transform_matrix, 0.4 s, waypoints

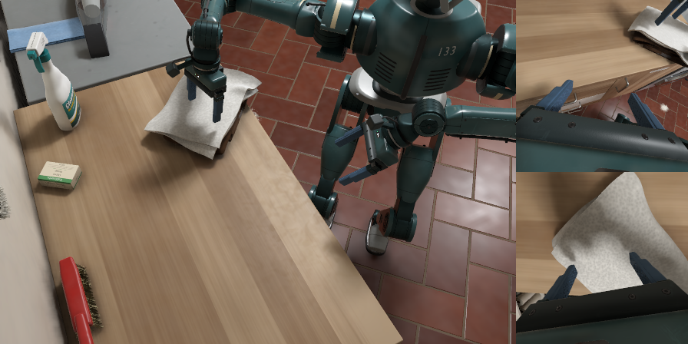R 340 -482 90, 12 -6 -99, -50 -87 -1, 96. L 423 -100 125, 21 -67 -71, -95 -31 0, 101. Camera 1099 -91 940, -57 -18 -80, -32 95 2
right matrix: 0.856 -0.501 0.125 0.340 -0.498 -0.865 -0.059 -0.482 0.137 -0.012 -0.990 0.090; gripper: 0.096
left matrix: 0.218 -0.952 0.214 0.423 -0.674 -0.305 -0.673 -0.100 0.706 0.002 -0.708 0.125; gripper: 0.101

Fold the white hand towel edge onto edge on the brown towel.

right matrix: 0.963 -0.230 0.138 0.355 -0.228 -0.973 -0.025 -0.496 0.140 -0.007 -0.990 0.093; gripper: 0.091
